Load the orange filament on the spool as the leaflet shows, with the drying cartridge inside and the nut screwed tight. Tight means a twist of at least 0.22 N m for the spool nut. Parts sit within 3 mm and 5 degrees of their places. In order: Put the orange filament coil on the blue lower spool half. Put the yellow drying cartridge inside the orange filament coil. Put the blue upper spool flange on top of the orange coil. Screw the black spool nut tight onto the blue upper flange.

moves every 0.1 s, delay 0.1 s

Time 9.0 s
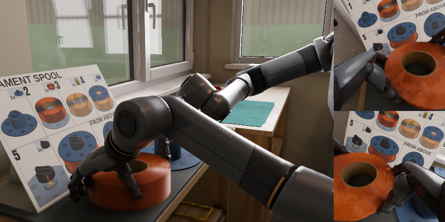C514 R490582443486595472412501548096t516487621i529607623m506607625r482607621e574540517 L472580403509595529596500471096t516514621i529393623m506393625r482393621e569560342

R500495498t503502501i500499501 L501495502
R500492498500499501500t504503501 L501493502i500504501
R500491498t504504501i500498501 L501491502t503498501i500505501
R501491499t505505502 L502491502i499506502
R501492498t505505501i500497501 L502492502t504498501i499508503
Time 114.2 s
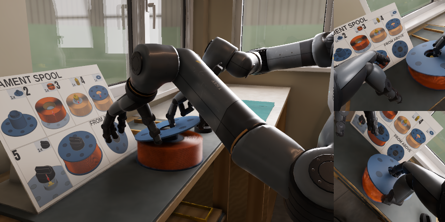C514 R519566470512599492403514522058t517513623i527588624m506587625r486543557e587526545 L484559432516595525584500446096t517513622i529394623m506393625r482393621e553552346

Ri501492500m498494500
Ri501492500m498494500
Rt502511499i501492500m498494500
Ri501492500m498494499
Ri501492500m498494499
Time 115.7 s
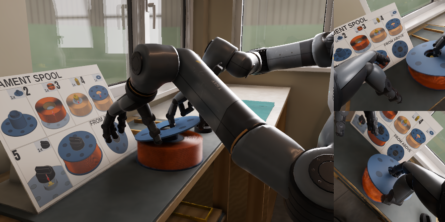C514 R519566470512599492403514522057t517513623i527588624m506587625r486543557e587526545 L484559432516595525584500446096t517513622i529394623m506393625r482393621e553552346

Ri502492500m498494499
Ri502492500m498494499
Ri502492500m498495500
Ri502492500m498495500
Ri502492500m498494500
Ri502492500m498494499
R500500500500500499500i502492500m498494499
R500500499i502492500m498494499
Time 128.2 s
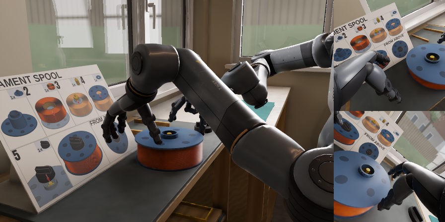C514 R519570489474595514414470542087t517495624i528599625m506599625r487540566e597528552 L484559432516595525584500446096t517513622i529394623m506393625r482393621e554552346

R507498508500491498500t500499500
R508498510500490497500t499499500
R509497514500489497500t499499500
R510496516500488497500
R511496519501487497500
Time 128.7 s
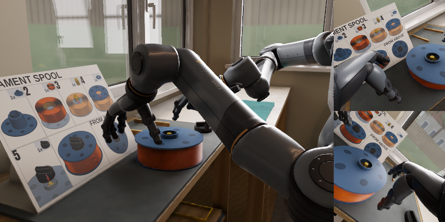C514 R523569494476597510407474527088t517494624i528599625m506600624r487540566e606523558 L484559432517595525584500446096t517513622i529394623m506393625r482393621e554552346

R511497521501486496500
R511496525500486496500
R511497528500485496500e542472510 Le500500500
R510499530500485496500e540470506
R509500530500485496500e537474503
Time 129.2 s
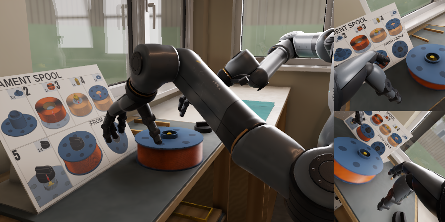C514 R530567508481598505402481498088t517494624i528599625m506600624r487540566e630509566 L484559432516595525584500446096t517513622i529394623m506393625r482393621e554552346

R509501531500484496500
R509501531500484496500
R507501531500485496500
R506502529501485496500
R506504527501485496500
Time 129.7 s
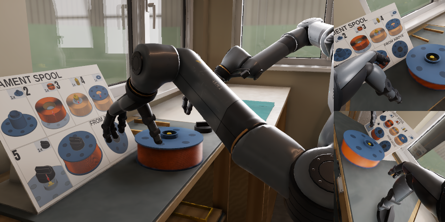C514 R534568525488599501405489470088t517494624i528599625m506600624r487540566e643498565 L484559432516595525584500446096t517513622i529394623m506393625r482393621e553552346

R505505524501485496500
R505506521500485496500
R505507519500485496500
R504508516501486496500
R503509513501487496500
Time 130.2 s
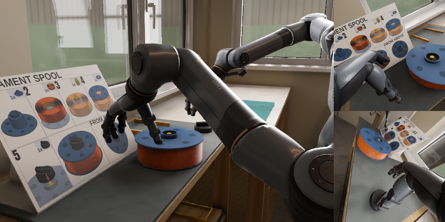C514 R537571536494600500416495445088t517494624i528599625m506600624r487540566e642496565 L484559432516595525584500446096t517513622i529394623m506393625r482393621e554552346

R503509509500489496500
R501509507500490497500
R501508505501490498500
R501508504501491498500
R501506503500493498500
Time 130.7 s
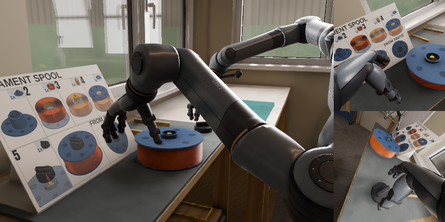C514 R538576540499600500428499430088t517494624i528599625m506600624r487540566e637499565 L484559432516595525584500446096t517513622i529394623m506393625r482393621e554552346

R500504502500495498500
R500503501500497499500
R500502501500498499500
hold
hold
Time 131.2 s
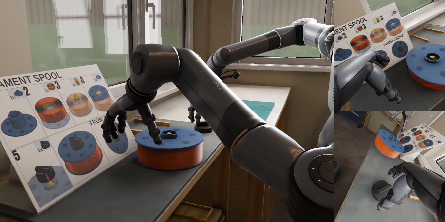C514 R538578541501600500432500426088t517494624i528599625m506600624r487540566e635500565 L484559432516595525584500446096t517513622i529394623m506393625r482393621e554552346

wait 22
R500501500
R500502500
R501505500e498499500
R501508500e499500500
R500509500e498501500
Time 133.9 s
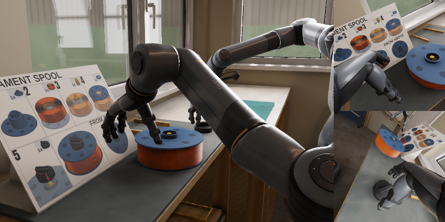C514 R538580540501600500432500426088t517494624i528599625m506600624r487540566e634500566 L484559432516595525584500446096t517513622i529394623m506393625r482393621e554552346

R500509499
R500509500
R500510500
R500509500
R501508500
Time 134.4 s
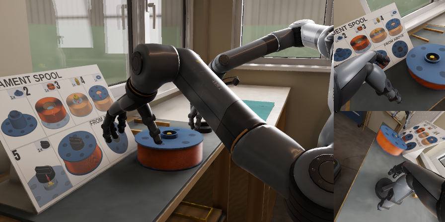C514 R538585540501600500432500426088t517494624i528599625m506600624r487540566e633502566 L484559432516595525584500446096t517513622i529394623m506393625r482393621e554552346

R501506500
R500505500
hold
hold
hold
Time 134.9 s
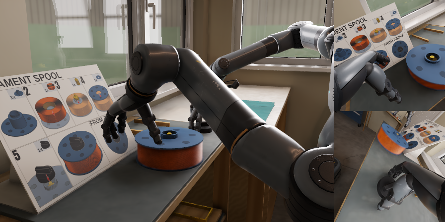C514 R538587540501600500432500426088t517494624i528599625m506600624r487540566e633503566 L484559432516595525584500446096t517513622i529394623m506393625r482393621e554552346

Rt500505500i500496500m500495500
hold
Ri500496500m500495500
Rt500503500i500496500m500495501
Rt500504500i500496500m500495500
Ri500496500m500495500
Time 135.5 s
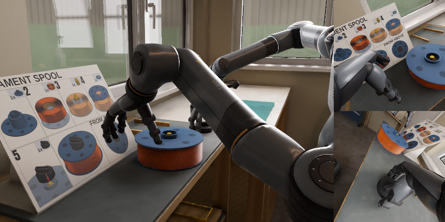C514 R538587540501600500432500426076t517500624i528593625m506593625r487540566e633503566 L484559432516595525584500446096t517513622i529394623m506393625r482393621e554552346

Rt500504500i500496500m500495500
Rt500504500i500496500m500495500
Ri500496500m500495500
Rt500504500i500496500m500495500
Rt500499500i500496500m500500499
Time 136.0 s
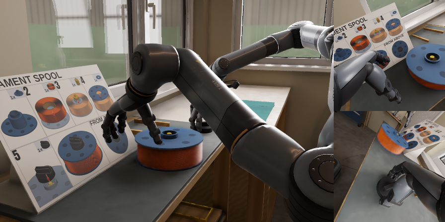C514 R538587540501600500432500426064t517505624i527586625m506585625r487540566e633503566 L484559432516595525584500446096t517513622i529394623m506393625r482393621e554552346

Ri500496500m500501500
Ri500496500
Rt500507500i500499500m500497500
Rt500515500i500496500m500493499r500500497
Rt501521499i500493500m500490499
Rt501518499r500500497
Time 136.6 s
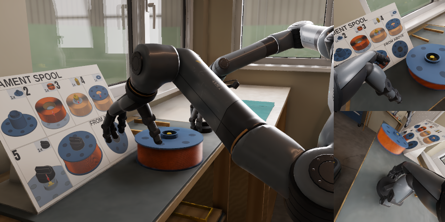C514 R538587540501600500432500426061t517507624i527584625m506585624r487540564e633503566 L484559432516595525584500446096t517513622i529394623m506393625r482393621e554552346

Rt501518498i499490499m500489498r500500497
Rt501518499r500500497
Rr500500497
Rr500500497
hold
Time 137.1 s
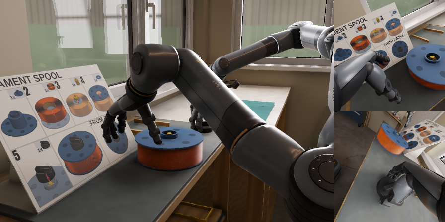C514 R538587540501600500432500426060t517507624i527583625m506584624r487541560e633503566 L484559432516595525584500446096t517513622i529394623m506393625r482393621e554552346

Rr500501498
R500498500
R501497500501499500500
R501494500501498500500r500501499
R500491499500497500500
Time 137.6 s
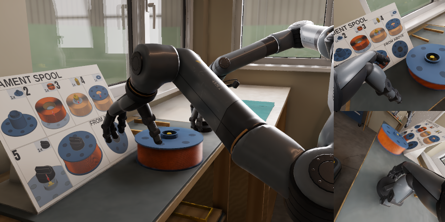C514 R538586541501600500433501425060t517507624i527583625m506584624r487542558e633502566 L484559432516595525584500446096t517513622i529394623m506393625r482393621e554552346

R499488499499496500500
R499486498500496500500
R498484497500495500500
R498482496500494500500
R497482494500494500500
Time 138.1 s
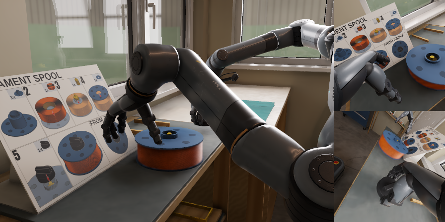C514 R537578539501600500440501420060t517507624i527583625m506584624r487542557e633501565 L484559432516595525584500446096t517513622i529394623m506393625r482393621e554552346

R496483493500493500500
R496483491500492500500
R495483489500492500500
R493483486500492500500e488494498
R492485483500491500500e485497498
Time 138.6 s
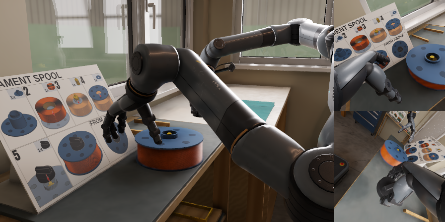C514 R535569534500600500452501412060t517507624i527583625m506584624r487542557e629499565 L484559432516595525584500446096t517513622i529394623m506393625r482393621e553552346

R490487480500490499500e484501498
R489488477499490499500e480501497
R487490475500490500500t502519499r500501499
R485492473500490500500
R485492470500490500500
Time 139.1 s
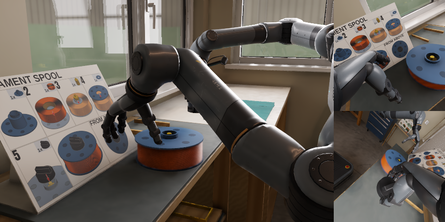C514 R528563522501600501469501405060t517507624i527583625m506584624r486543556e617500563 L484559432516595525584500446096t517513622i529394623m506393625r482393621e554552346

R485493468500490501500
R486495467500490501500e472501490
R485496466500490500500e471502488
R485497465500490500500e470502486
R484499465500490500500e470503484
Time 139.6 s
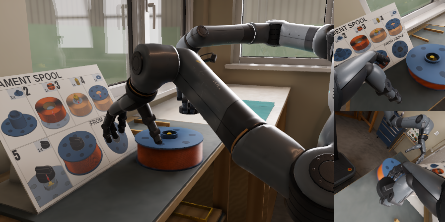C514 R520560504501600501488501401060t517507624i527583625m506584624r486543556e602501557 L484559432516595525584500446096t517513622i529394623m506393625r482393621e554552346

R484499466500490500500e470504482
R484500466500490501500e469506480
R485501468500490501500e471506479
R486503471499491500500e475504479
R487504475499492500500
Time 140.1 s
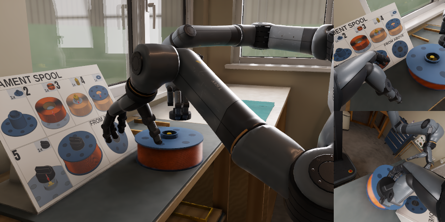C514 R513561488501600501505501400060t517507624i527583625m506584624r486543556e589503548 L484559432516595525584500446096t517513622i529394623m506393625r482393621e553552346

R487504477500492501500
R489504480500492501500
R491503483500492500500
R493504487500493500500
R495505490500494501500
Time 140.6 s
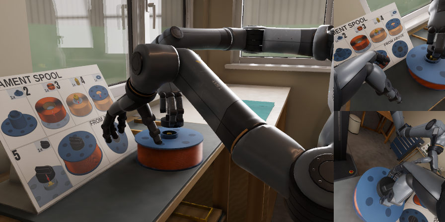C514 R506563476501600500521500402060t517507624i527583625m506584624r486543556e577507536 L484559432516595525584500446096t517513622i529394623m506393625r482393621e554552346

R497505492500495501500
R498504494500496500500
R499503496500496500500
R499502498500497500500
R500501499500498500500
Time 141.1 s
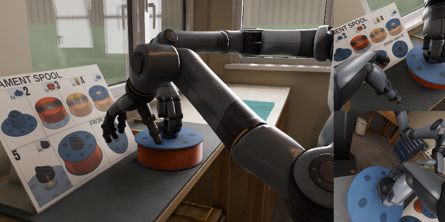C514 R505565473500600500529500404060t517507624i527583625m506584624r486543556e574509531 L484559432516595525584500446096t517513622i529394623m506393625r482393621e554552346

R500501500
R500500500500499500500
hold
hold
hold
hold
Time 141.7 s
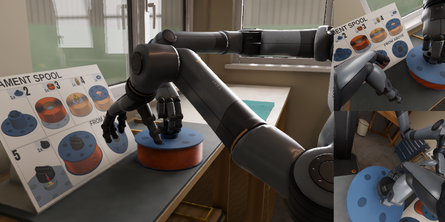C514 R505566473500600500530500405060t517507624i527583625m506584624r486543556e574509531 L484559432516595525584500446096t517513622i529394623m506393625r482393621e554552346

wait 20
R500501500
hold
R500502500
R500503500
R501503500
R501503500
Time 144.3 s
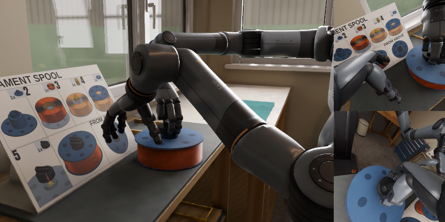C514 R505567473500600500530500405060t517507624i527583625m506584624r486543556e574510531 L484559432516595525584500446096t517513622i529394623m506393625r482393621e554552346

R500503500
R500503501
R500502501
hold
R500501500
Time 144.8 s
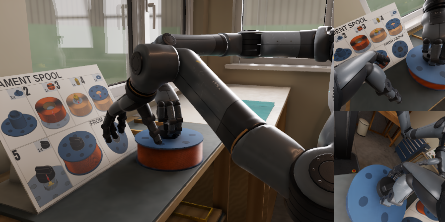C514 R505568473500600500530500405060t517507624i527583625m506584624r486543556e574510531 L484559432516595525584500446096t517513622i529394623m506393625r482393621e554552346

hold
hold
Rm500491499
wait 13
Rt500519499
hold
hold
hold
hold
hold
hold
hold
hold
hold
R500500500
R500501500
R500502500
hold
R500503500
hold
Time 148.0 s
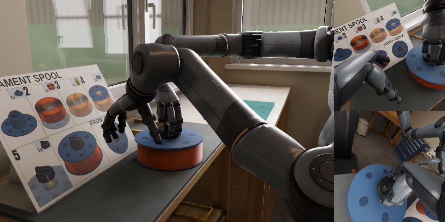C514 R505569473500600500530500405060t517507624i527583625m506584624r486543556e574511531 L484559432516595525584500446096t517513622i529394623m506393625r482393621e554552346

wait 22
R500503500501501500500
R500503499501502500500e500496501
R500502499500504500500
R500502499500506499500
R500502500500508499500
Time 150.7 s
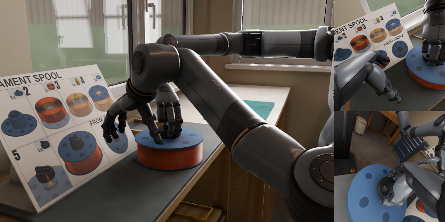C514 R505569473500600500526500403060t517506624i527582625m506584624r486543556e574510532 L484559432516595525584500446096t517513622i529394623m506393625r482393621e554552346

R500502500500510500500
R500502500500512500500
R500502500500513500500
R500503500500515500500
R499502500500516500500e507492510
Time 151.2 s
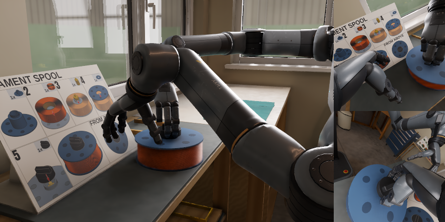C514 R505569473500600500506500400060t516506624i527582625m506584624r486543556e577509536 L484559432516595525584500446096t517513622i529394623m506393625r482393621e554552346

R499502500500517500500
R499502500500517500500
R499502500500518500500
R499502500500519500500
R499502501500519500500
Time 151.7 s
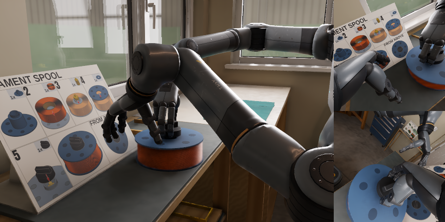C514 R505569473500600500471500404060t517506624i527583625m506584624r486543556e583503543 L484559432516595525584500446096t517513622i529394623m506393625r482393621e554552346

R499502501500519499500e507482504
R499502501500519499500
R499502501501519500500t502519499i500492500
R499502501501518500500
R499502501500518500500
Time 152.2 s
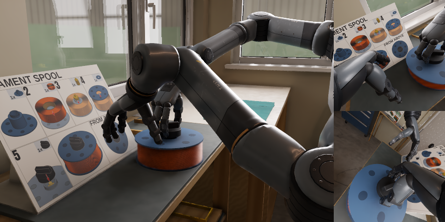C514 R505569473501600501441501419060t517506624i527583625m506584624r486543556e586494543 L484559432516595525584500446096t517513622i529394623m506393625r482393621e554552346

R499502501500517500500
R499502501500516500500
R500502500500515500500
R500501500500514500500
R500502501500513500500e501495499
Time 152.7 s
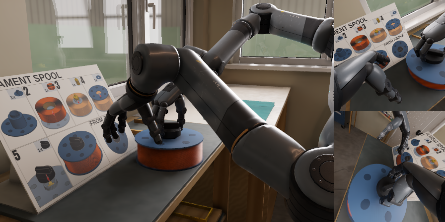C514 R505569473500600500421500439060t517506624i527583625m506584624r486543556e587488543 L484559432516595525584500446096t517513622i529394623m506393625r482393621e554552346

R499502501500511500500
R500502500500509499500
R500502500500508499500
R500502501500506500500
hold
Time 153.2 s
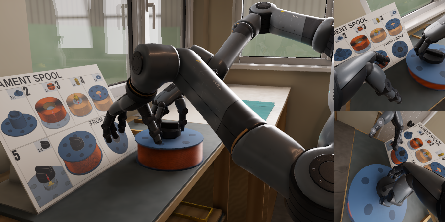C514 R505569473500600499412500453060t517506624i527583625m506584624r486543556e587488543 L484559432516595525584500446096t517513622i529394623m506393625r482393621e554552346

hold
R500502501500501499500
hold
hold
hold
R500502501501501500500
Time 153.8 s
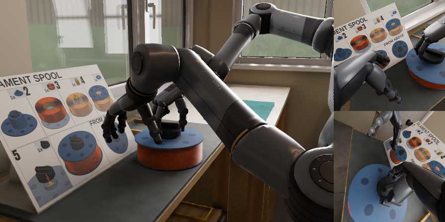C514 R505569473500600499411500454060t517506624i527583625m506584624r486543556e587488543 L484559432516595525584500446096t517513622i529394623m506393625r482393621e554552346

R499502501501502500500
R499502501500504499500
R500502501500506499500
R500502501500508500500
R499502501500510500500
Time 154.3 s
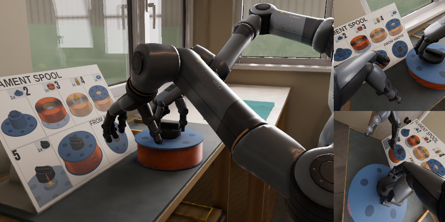C514 R505569473500600500408500460060t517506624i527583625m506584624r486543556e587490543 L484559432516595525584500446096t517513622i529394623m506393625r482393621e554552346

R499501501500512499500
R499501501500514499500
R500501501500515500500
R500501501501516500500
R500501501501517500500e494500494
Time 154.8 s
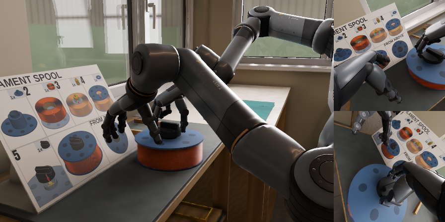C514 R505569473500600499401500483060t518506624i527583625m506584624r486543556e585492542 L484559432516595525584500446096t517513622i529394623m506393625r482393621e554552346

R500501501500517500500
R500501501500518499500
R500501501500519499500
R500501501500519500500
R500501501500519500500e491498488
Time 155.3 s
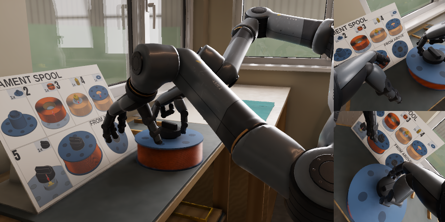C514 R504569473500600499401500517060t518506624i527583625m506584624r486543556e581492538 L484559432516595525584500446096t517513622i529394623m506393625r482393621e554552346

R500501501500520499500t500519498i500492499m499492499
R500501501500520499500
R500501501500519500500
R500500501500519500500
R500500501500518499500
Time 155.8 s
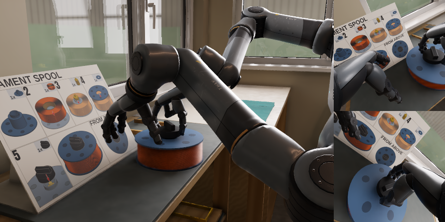C514 R504569473500600499414500551060t517506623i527583624m506584624r486543556e576493531 L484559432516595525584500446096t517513622i529394623m506393625r482393621e553552346

R499500501500517499500e491500485
R500501501500517500500
R500501501500516500500
R500501501500515499500
R500501501500514499500
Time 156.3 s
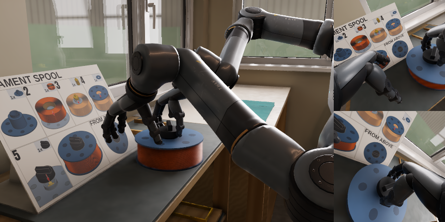C514 R504569473499600499432500573060t517506623i527583624m506584624r486543556e573493526 L484559432516595525584500446096t517513622i529394623m506393625r482393621e553552346

R500500501500512500500
R500500501500510500500
R500501501500509500500
R500501502499507500500
R500501502499505500500
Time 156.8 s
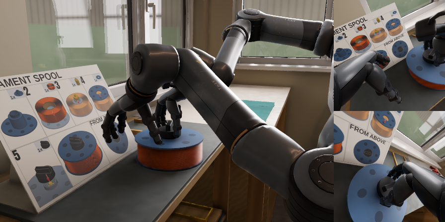C514 R504569473499600500450500587060t517506623i527583624m506584624r486543556e570495521 L484559432516595525584500446096t517513622i529394623m506393625r482393621e553552346

R500501501500503499500
hold
hold
R501501501499500500500
hold
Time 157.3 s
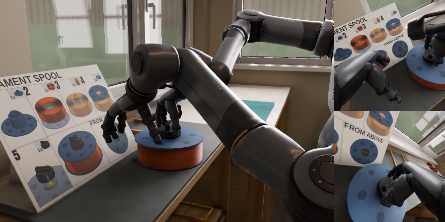C514 R504569473500600500454500589060t517506623i527582624m506583624r486543556e570496520 L484559432516595525584500446096t517513622i529394623m506393625r482393621e553552346

hold
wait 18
R500501501500502500500
R500501501500504500500
R500501501499506500500e498499495
R501501501499508500500
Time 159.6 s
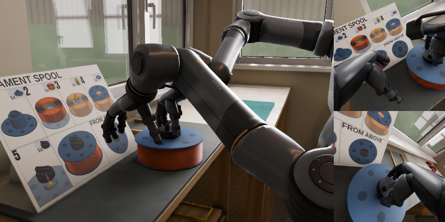C514 R504569473500600500458500591060t517506623i527582624m506583624r486543556e569496519 L484559432516595525584500446096t517513622i529394623m506393625r482393621e553552346

R501501501500510500500
R500501501500512499500
R500501501499515499500
R501501501499516500500t502520499i500493500m499492499
R501501501500515500500
